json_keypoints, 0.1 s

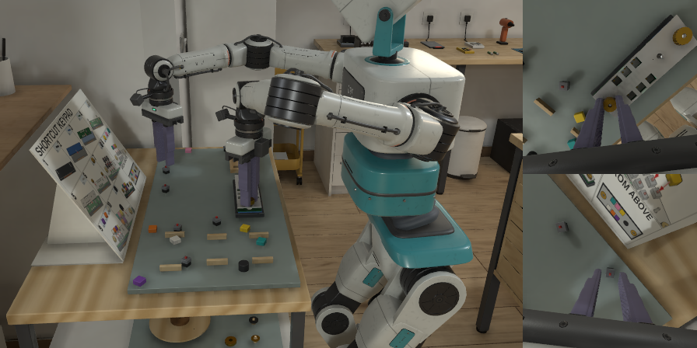R 608 -214 56, 0 0 -100, 65 -76 0, 31. L 388 42 57, 0 0 -100, -59 -80 0, 22. Base. Camera 460 1183 653, -8 -90 -42, -100 8 1
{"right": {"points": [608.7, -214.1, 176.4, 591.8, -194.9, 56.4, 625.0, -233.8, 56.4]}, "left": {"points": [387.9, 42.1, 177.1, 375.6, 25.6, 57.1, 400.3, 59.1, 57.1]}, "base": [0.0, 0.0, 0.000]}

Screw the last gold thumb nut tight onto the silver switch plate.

{"right": {"points": [608.8, -214.1, 176.3, 592.0, -194.9, 56.3, 625.2, -233.8, 56.3]}, "left": {"points": [387.8, 42.4, 175.1, 371.7, 35.3, 55.1, 404.3, 49.9, 55.2]}}
